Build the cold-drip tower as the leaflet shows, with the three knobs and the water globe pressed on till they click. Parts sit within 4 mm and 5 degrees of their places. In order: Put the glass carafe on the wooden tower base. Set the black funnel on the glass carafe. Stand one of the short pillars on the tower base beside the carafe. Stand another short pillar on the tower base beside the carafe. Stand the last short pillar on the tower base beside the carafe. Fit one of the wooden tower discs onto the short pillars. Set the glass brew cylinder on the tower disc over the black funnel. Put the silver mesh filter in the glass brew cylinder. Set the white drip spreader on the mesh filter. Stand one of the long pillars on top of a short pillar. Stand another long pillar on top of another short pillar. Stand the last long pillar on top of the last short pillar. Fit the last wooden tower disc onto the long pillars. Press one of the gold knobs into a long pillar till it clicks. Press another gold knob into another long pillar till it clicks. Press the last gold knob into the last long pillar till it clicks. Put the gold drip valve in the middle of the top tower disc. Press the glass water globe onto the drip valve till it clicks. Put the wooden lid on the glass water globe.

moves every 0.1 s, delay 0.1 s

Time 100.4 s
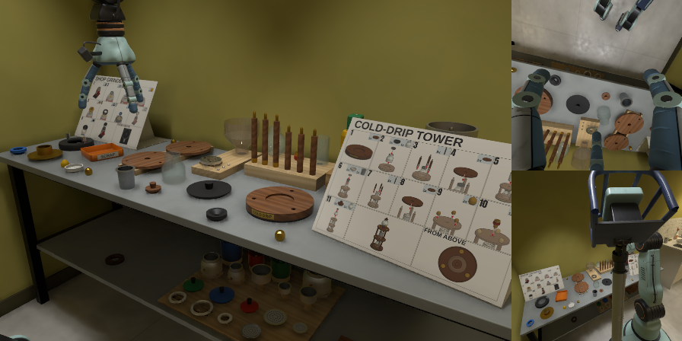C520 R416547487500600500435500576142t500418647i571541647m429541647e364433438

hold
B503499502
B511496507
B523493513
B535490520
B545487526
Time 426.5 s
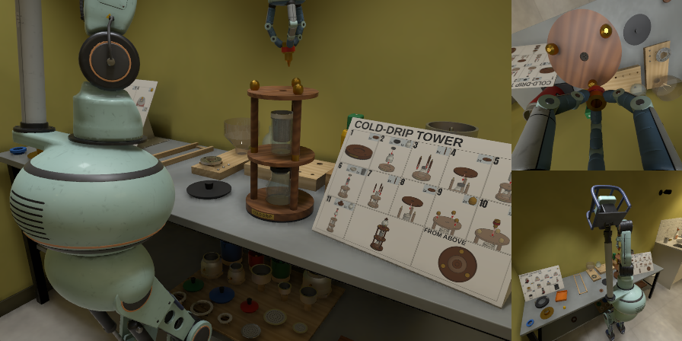C520 R517513518505600499483502598023t500480646i516510646m482509646e437431487

R494502478499509501500
R496505482499507501500i484490490m514492493
R497508484499506500500
R498510488500505500500
R498510491500504500500
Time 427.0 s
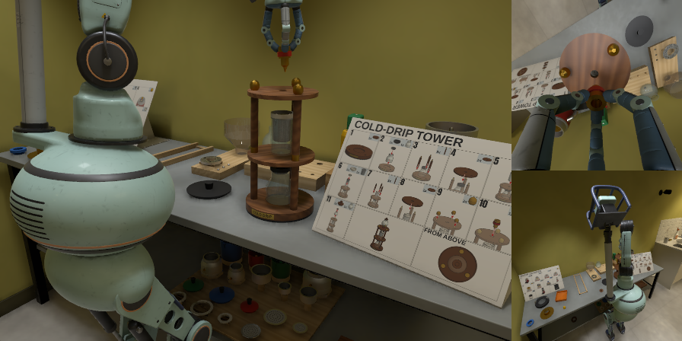C520 R515516508505600498497502600023t500480646i516509646m483509646e432430484

R499510495500503500500
R499509498499503500500
R500507499
R500506499500502500500
R499506499
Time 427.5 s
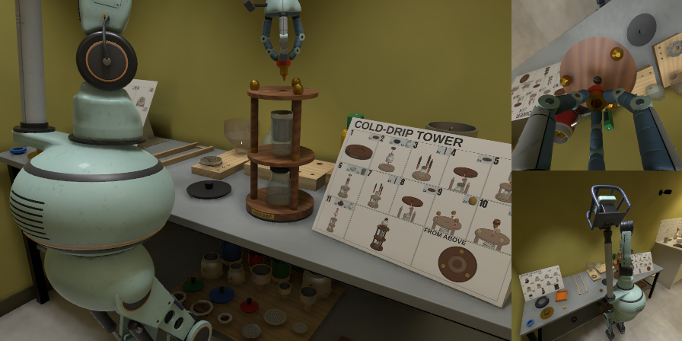C520 R514521505504600497502502600023t500480646i516509646m483509646e432430484

R499506500500501500500
hold
hold
hold
hold
R501501500501500501500
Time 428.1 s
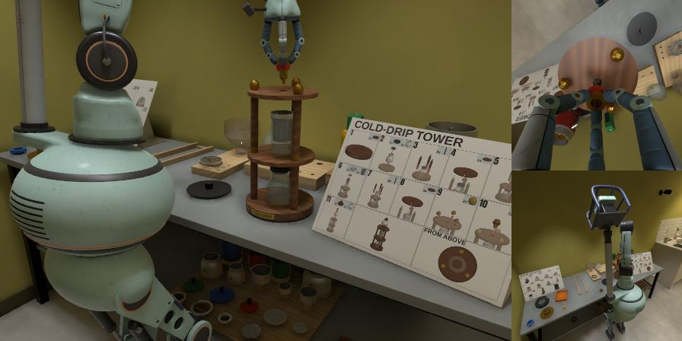C520 R514522505504600498504502600023t500480646i516509646m483509646e433430484

R501503499502500503500
R502504499503500504500
R502505499503500503500
R501505500502500503500
R500505500
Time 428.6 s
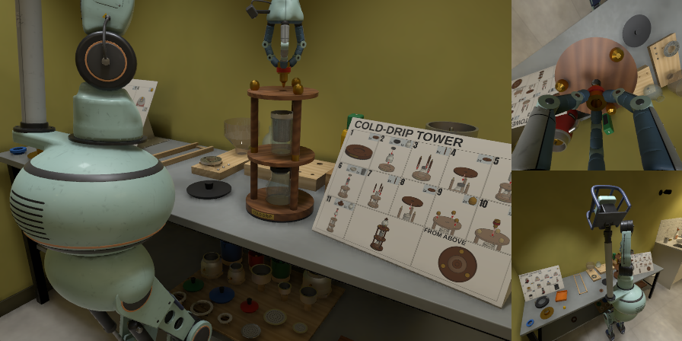C520 R515525505499600502504498600023t500480646i516509646m483509646e436431484

R500505500500500501500
R500506500
R500505500
R500504500
R500504500
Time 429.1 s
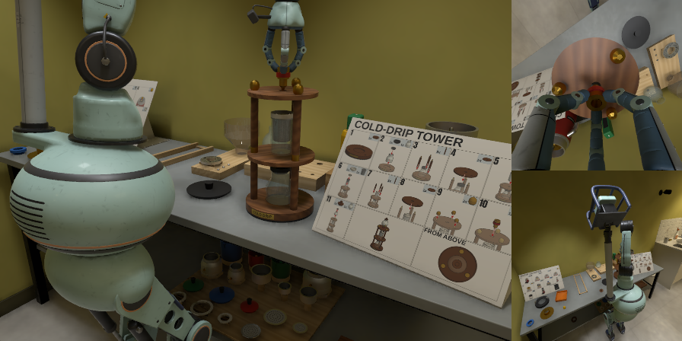C520 R515528505498600502504498600023t500480646i516509646m483509646e438431485

R500504500
R500504500
R500505500
R500505500
R500504500
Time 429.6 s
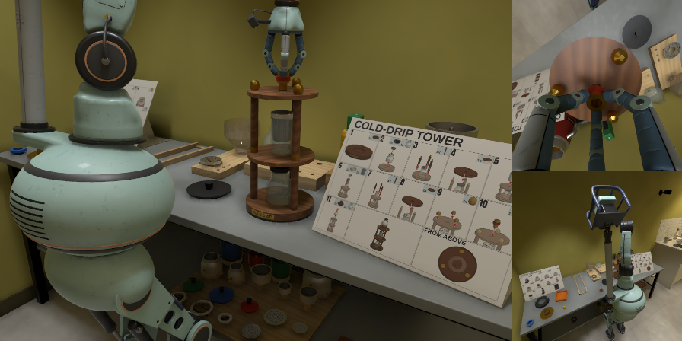C520 R515530505498600502504498600023t500480646i516509646m483509646e439431485

R500504500
R500504500
R500504501
R500504501
R500504500
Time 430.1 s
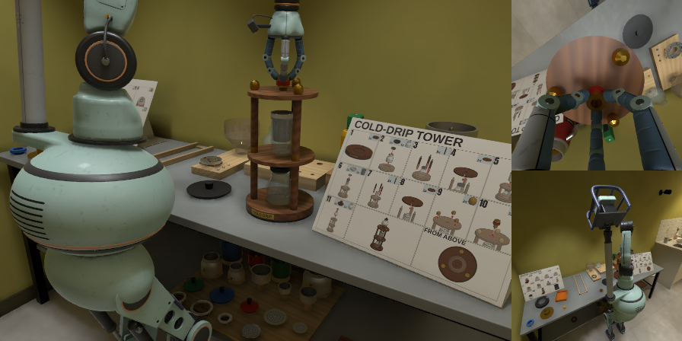C520 R515533505498600502504498600023t500480646i516509646m483509646e440432486

R500504499
R500503499
R500503500
R499503500
R499502500
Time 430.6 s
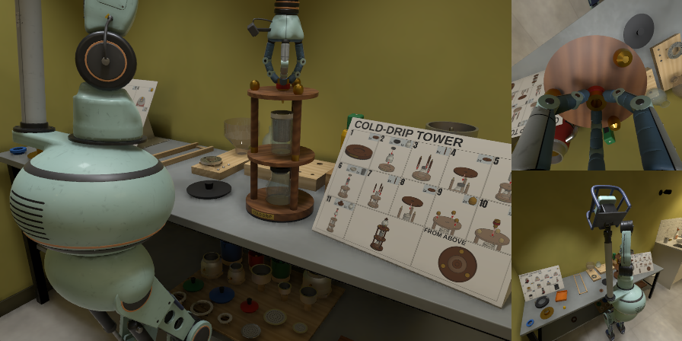C520 R515535505498600502504498600023t500480646i516509646m483509645e441432486

R500501500
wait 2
Rt499508497i487493493m510494496
Rt500503499i496498498m504498499
Rt500499500i501501500m499500500
Rt500497500i503502500m497501500
Rt500495500i504502500m496502500
R500500500t500491500i509505500m492505500
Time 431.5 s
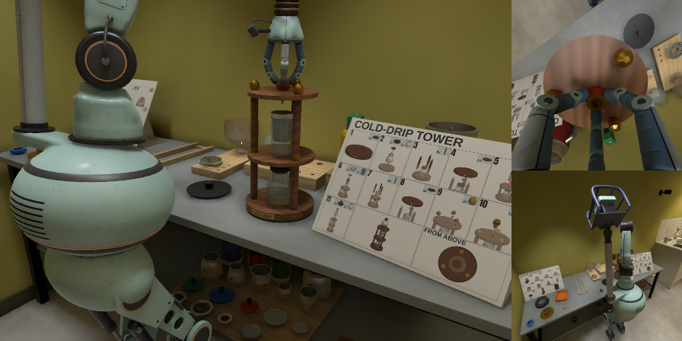C520 R515535505498600502504498600028t500477646i518510646m481510646e441432486

Rt500493500
Ri505503501m496503501
hold
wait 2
R500497500
R500493500
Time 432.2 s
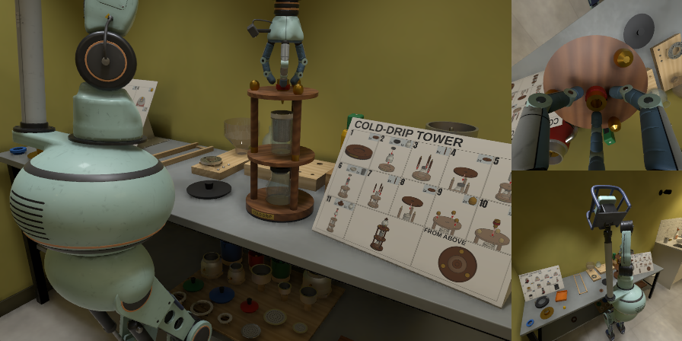C520 R515535505498600502504498600045t500469646i526515647m474515647e441432486

R500489500
R501486500
R500484500
R500484500
R500487500
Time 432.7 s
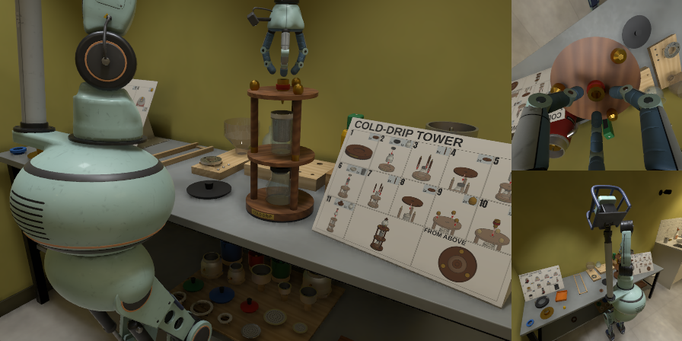C520 R515528505498600502504498600045t500469646i526515647m474515647e438431485

R500490500
R500494500
hold
hold
hold
R500500506
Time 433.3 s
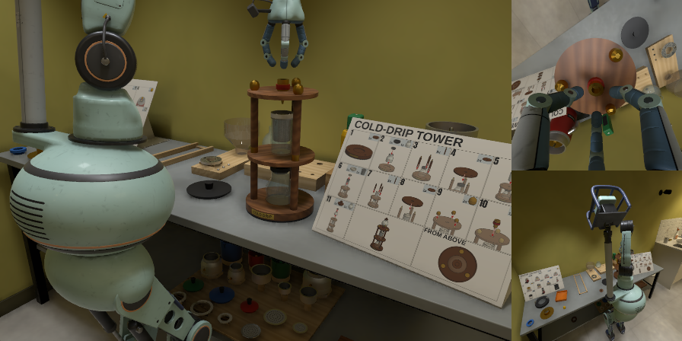C520 R515524505498600502504498600045t500469646i526515647m474515647e437431485

R500499513500501500500
R500499520500503500500
R499499526500504500500
R498499533500504500500
R499499539500506500500t500499501i501501500m499501500
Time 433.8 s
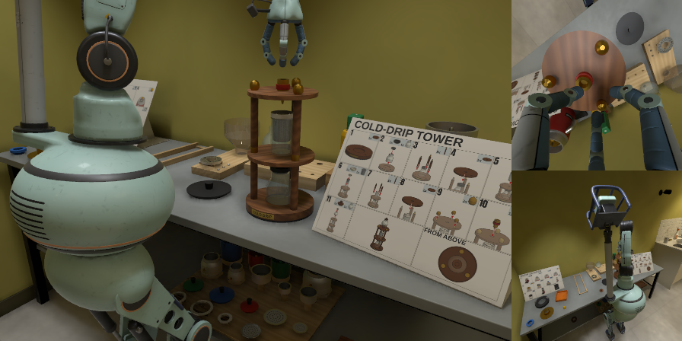C520 R515524513498600502508499600045t500469646i526515647m474515647e438431486

R499499544501508500500
R500499548501509500500t500498500i502502500m498502500
R500501548500510499500i502501500m498501500
R500505547500510499500t500498500i503501500m497501500
R500510546500510500500
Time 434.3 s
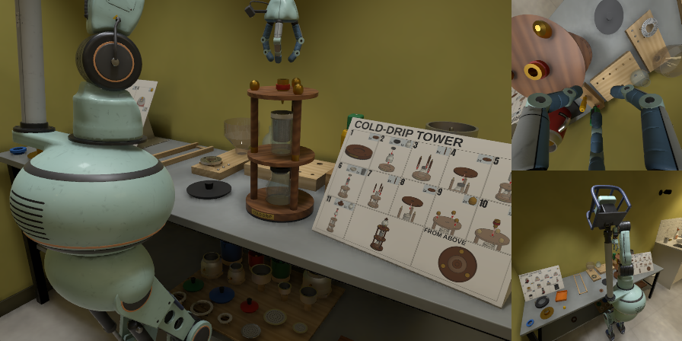C520 R514523537499600501522499597049t500467647i528516647m472516647e444434493

R501514546501511500500t500497500i502501500m498501500
R501519545501511500500t500498500
R500522544500510500500t500497500i502502500m498502500
R500523542500509499500
R501524542500509499500t500498500i502501500m498501500
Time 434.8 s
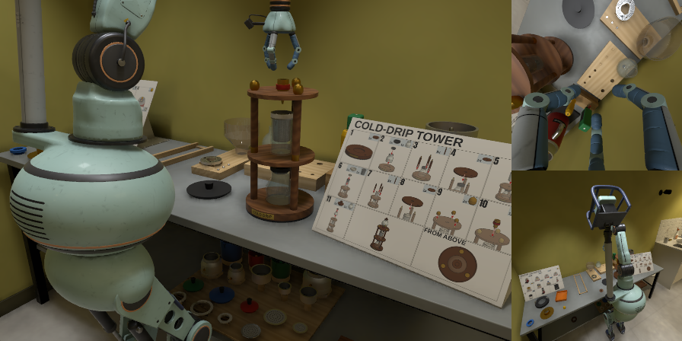C520 R514531562499600500541500591055t500464647i531518647m469517647e453442507

R501525541501508500500
R501527541501507500500
R500529537501505499500
R500533533
R501534526
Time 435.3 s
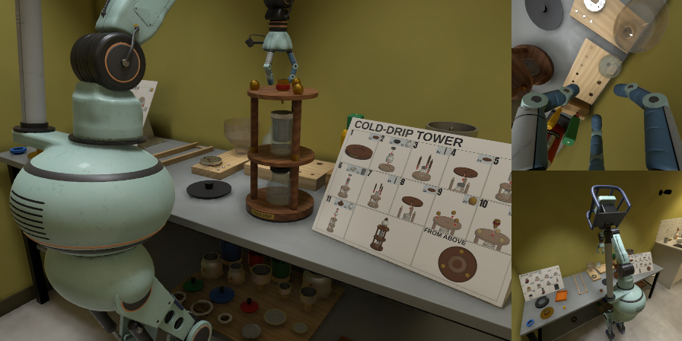C520 R514547586500600500554500584059t500462647i532519647m468518647e461458525

R501534519
R501532512
R500530507
R500527504
R500525503500500500500
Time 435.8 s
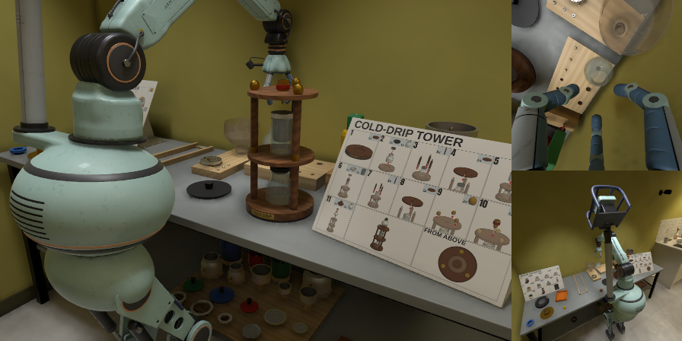C520 R514565594500600500554500584059t500462647i532519647m468518647e465468532

R500521503
R500518502
R500514501
R500511501
R501509501
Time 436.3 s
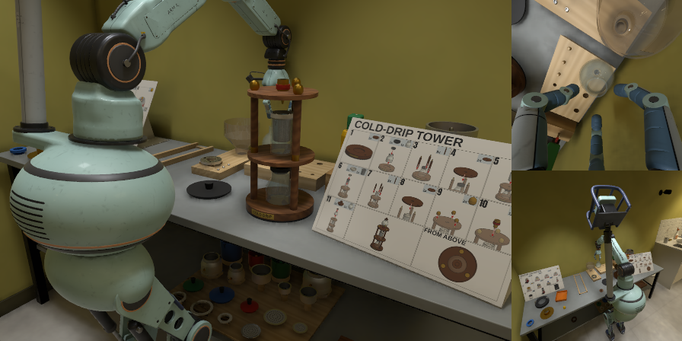C520 R514574595500600500554500584059t500462647i532519647m468518647e467472534

R501507501
R500505500
R499505500
hold
hold
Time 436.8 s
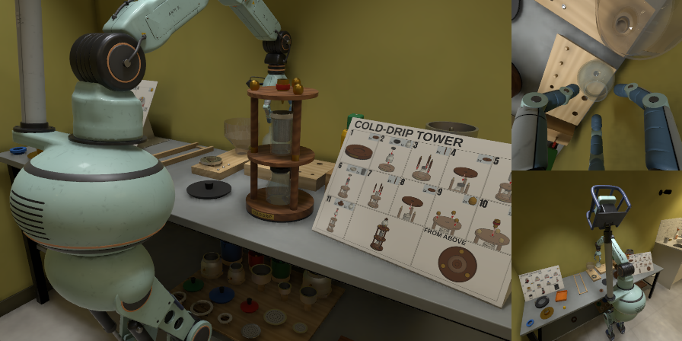C520 R514578595500600500554500584059t500462647i532519647m468518647e467474535

hold
R500501500
R500503500
R500505500
R501505500
R501505500
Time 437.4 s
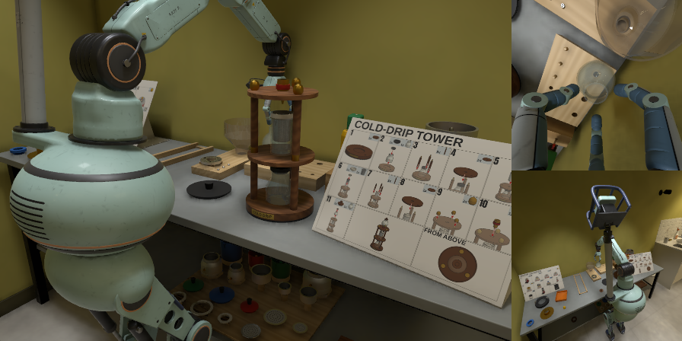C520 R514580595500600500554500584059t500462647i532519647m468518647e467474536

R500505500t500501500
R500506500
R500506499
R500506499
R500506500
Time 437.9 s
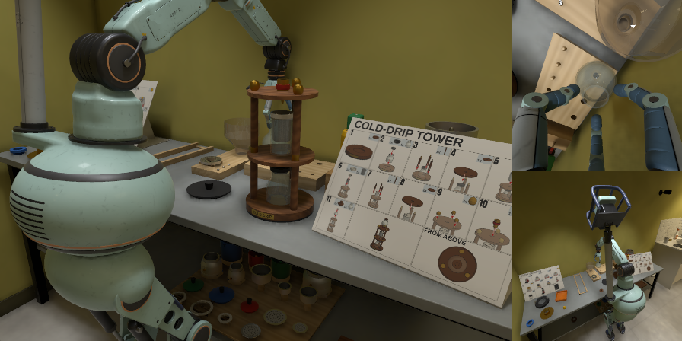C520 R514583595500600500554500584059t500463647i532519647m468518647e468476536

R500506500
R500505500
R500505500i499500500m501500500
R500506500
R500506499
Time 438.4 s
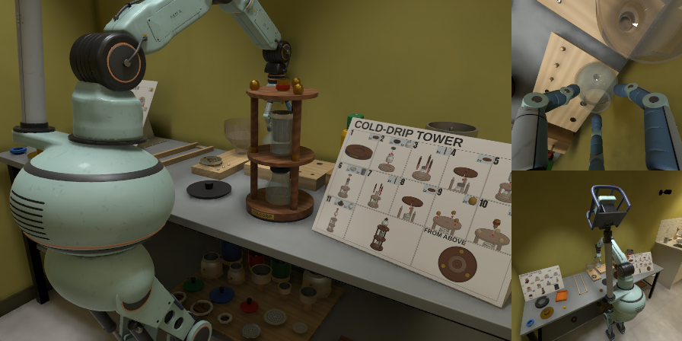C520 R514586595500600500554500584058t500463647i532519647m468518647e469477537

R500504499
R500504500
R500505500
R500504500
R500502500
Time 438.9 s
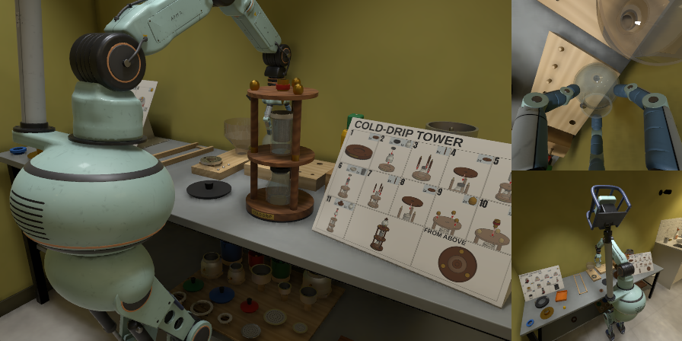C520 R514589595500600500554500584058t500463647i532519647m468518647e469479538

hold
hold
Rt500501499i498499499m502499499
R499500500t500507498i491495497m509495497
Rt500501500i498499500m502499500
Rt500507499i491494498m509494498
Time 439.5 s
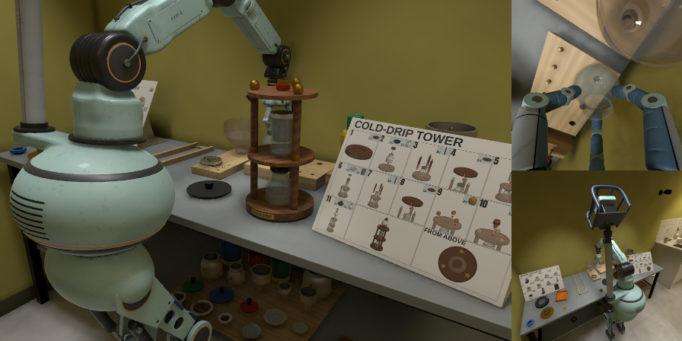C520 R514589595500600500554500584048t500467645i527516645m473516645e469479538

Rt500500501i501500501m500500501
Rt500509501i497498501m503498501
Rt500503501i502502501m498501501
Rt500501500
Rt500503498i493496497m507496497
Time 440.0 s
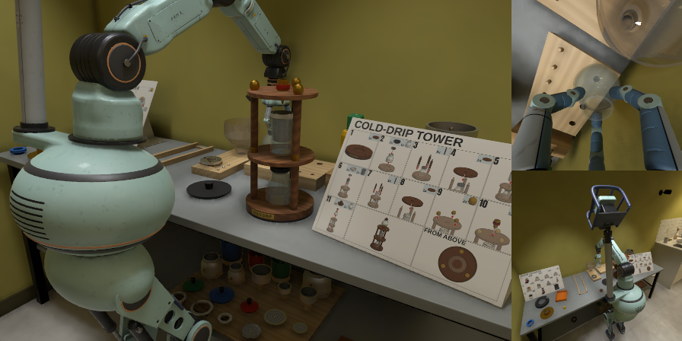C520 R514589595500600500554500584043t500472647i526515647m474515647e469479538

Rt500511495i484490493m516491493
Rt500518493i476486489m524486489
Rt500518493
Rm522488490
Ri478487489
hold
Rm522488489
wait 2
R500497500
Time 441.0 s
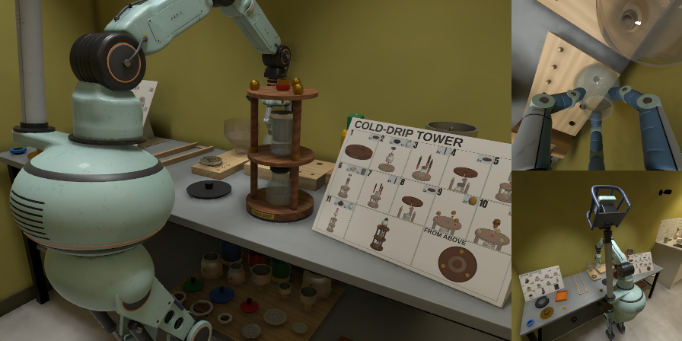C520 R514589595500600500554500584038t500473646i524514646m476513646e469479538

R500494499
R500490499
R500487499
R500483500
R500480500
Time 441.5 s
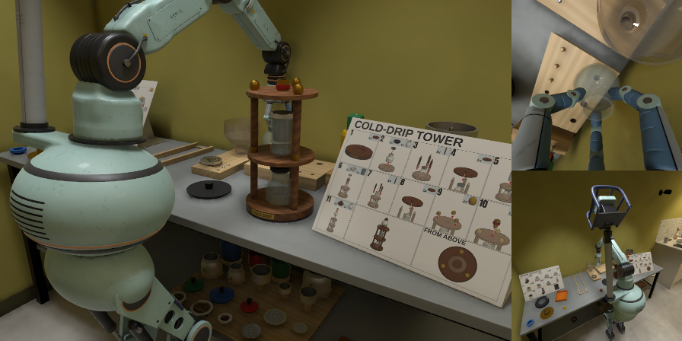C520 R514585595500600500554500584038t500473646i524514646m476513646e468477537

R500476500
R500475500
R499472498
R499468496
R499466491
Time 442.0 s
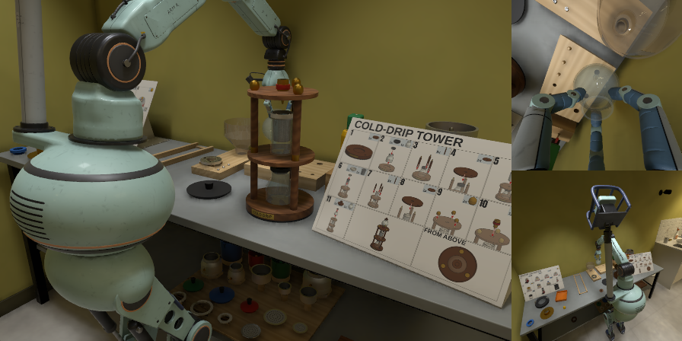C520 R514572594500600500554500584038t500474646i524514646m476513646e466470533

R499465487
R499465485
R499466483
R499467481
R499467480
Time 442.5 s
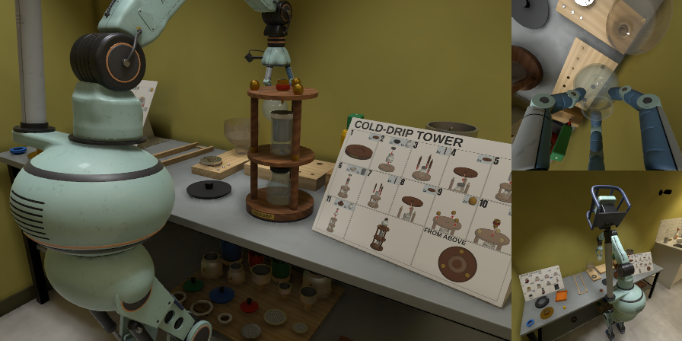C520 R514554587500600500554500584038t500474646i524514646m476513646e462459525

R498467480t500516493i479486489m523489489
R498467479
R499468478
R500469477
R501470475
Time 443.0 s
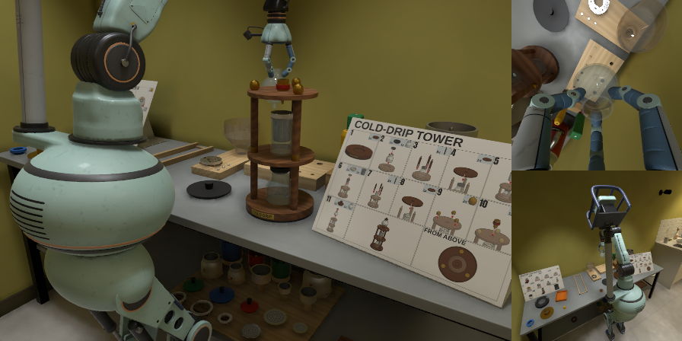C520 R513536576500600500554499584038t500473646i524513646m477513646e456448515

R501470474
R501471473
R501472472
R502472471
R502472471
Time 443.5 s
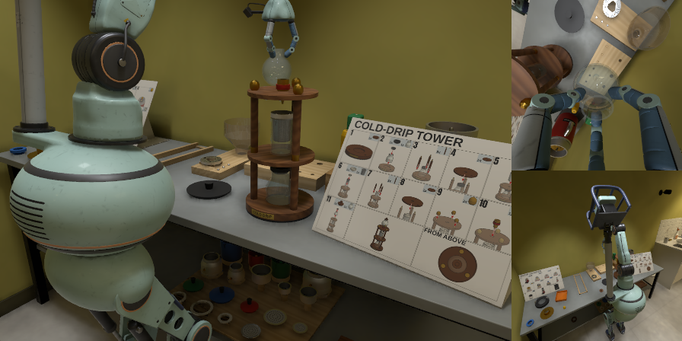C520 R514519560500600501554500584038t500473646i524513646m477513646e449439502

R502473472
R502474471
R502475471
R502476471
R501479469
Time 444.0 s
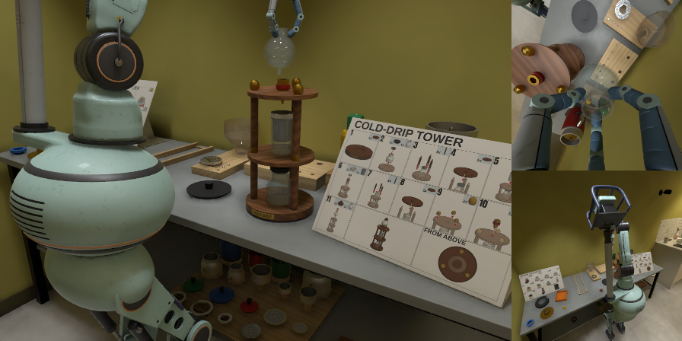C520 R515506546500600500554500584038t500473646i524513646m477513646e444435495

R500483469
R500488470
R500492470i477488489m522489489
R500496472
R499498474
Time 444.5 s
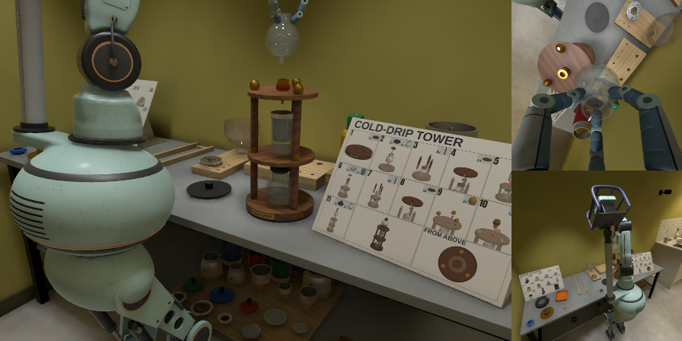C520 R515498528500600501554500584038t500474646i524513646m477513646e437431487

R499499477
R499500478
R500500479
R500500480
R500500482
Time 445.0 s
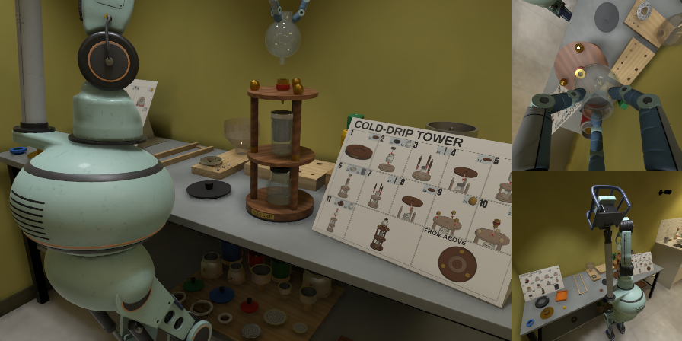C520 R515498516500600500554500584038t500474646i524514646m477513646e434430485

R500501483
R500503486
R499504488
R499504490
R500503492
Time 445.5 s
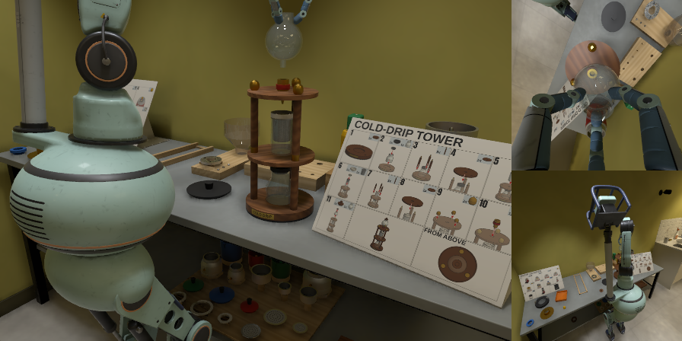C520 R515499508500600500554500584038t500474646i524514646m477513646e432430483

R500504495
R499504497
R499504498
R500504499
R500503500
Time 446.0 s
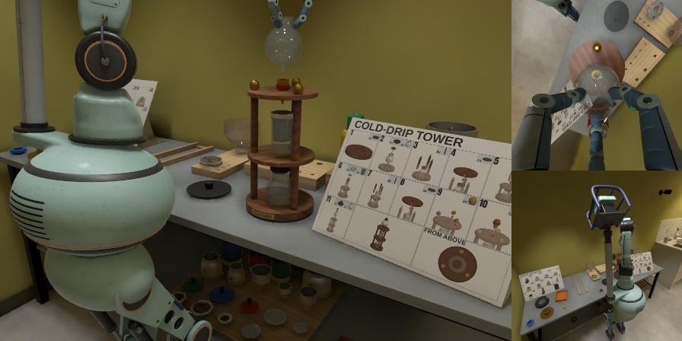C520 R515501505500600500554500584038t500474646i524514646m477513646e431430483

hold
hold
hold
R500502500
R500504500501500499500
R501504499502500499500
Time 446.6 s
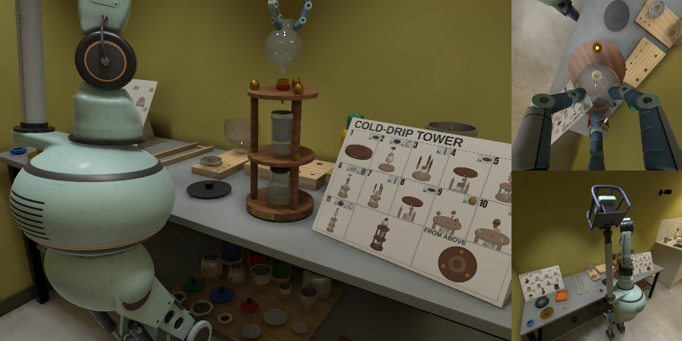C520 R515503505500600500554500584038t500474646i524514646m477513646e431430483

R501503499
R500503500
hold
R499501500
hold
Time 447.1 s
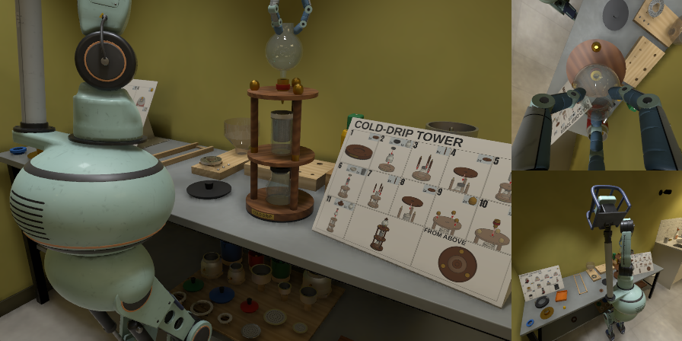C520 R515505505501600502554498584038t500474646i524514646m477513646e431429483

hold
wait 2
R501500501
R501501501
R500502500
R499502500
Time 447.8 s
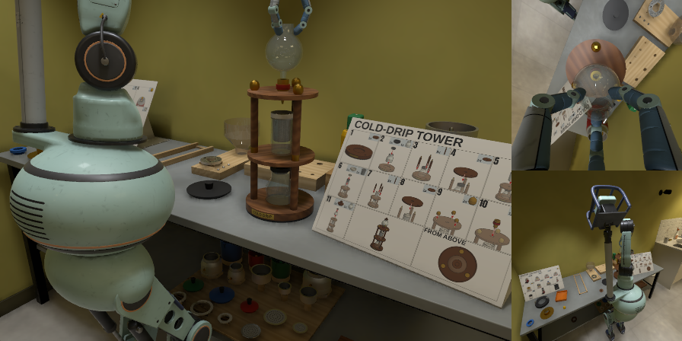C520 R515505505501600502554498584038t500474646i524514646m477513646e431430483

R499502500
R500503500
R500503500
R500503500
R500503500
